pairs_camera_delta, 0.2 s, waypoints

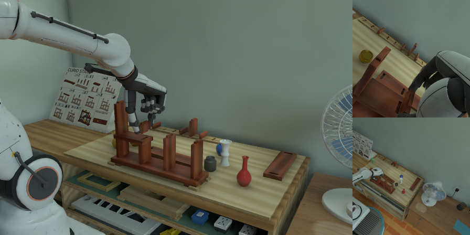R -107 23 1037, 5 94 34, 54 -31 78, 30, tips 22 31 177, 22 102 178, 9 64 89, -14 61 80, -31 59 72. Base. Camera 475, 0 -96 -28

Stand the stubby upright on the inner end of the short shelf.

position x=+0 y=+9 z=+2 rotation rx=-0.5 ry=-0.1 rz=+0.2 grip=-15 thumb thumb_x=+4 thumb_y=+35 thumb_z=-10 index index_x=+5 index_y=-33 index_z=-9 middle middle_x=+0 middle_y=+0 middle_z=+0 ring ring_x=+0 ring_y=+0 ring_z=+0 little little_x=+1 little_y=-1 little_z=+1 | base forward=+0 left=+0 turn_left=+0.0
